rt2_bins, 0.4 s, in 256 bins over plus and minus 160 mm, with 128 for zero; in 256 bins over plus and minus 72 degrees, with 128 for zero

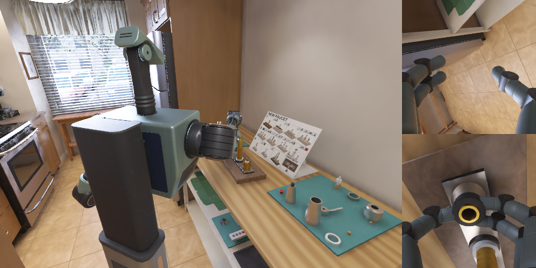R 675 -121 922, 0 0 -100, 41 -91 0, 16, tips 0 -19 128, 12 17 130, -12 11 129. L 457 327 801, 69 13 -71, -71 -8 -70, 60, tips 0 39 145, 12 -38 147, -12 -38 146. Base. Camera -434 -426 1498, 84 40 -37, 42 -91 -5

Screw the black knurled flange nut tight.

0 128 128 128 128 128 120 253 128 128 128 128 128 128 128 127 128 128 128 128 128 128 128 133 128 128 128 128 128 128 128 128 128 128 128 128
